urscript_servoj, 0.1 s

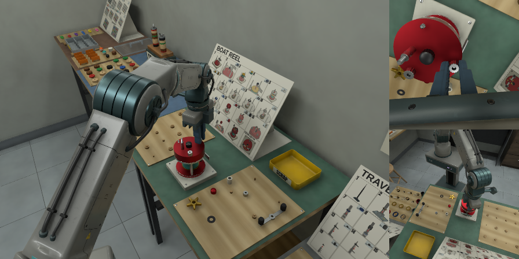R joints -39 46 13 70 -11 66 -77, 495 454 124, 0 -1 -100, 77 63 -1, 14. Torso joints 481. Camera 266 -257 731, 23 76 -61, 94 -33 -5
servoj([-0.6855, 0.8102, 0.2240, 1.2147, -0.1867, 1.1463, -1.3370])
rq_move(223)
set_torso([0.481])

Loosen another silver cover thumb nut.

servoj([-0.6192, 0.8264, 0.3421, 1.2099, -0.2677, 1.1573, -1.7695])
rq_move(255)
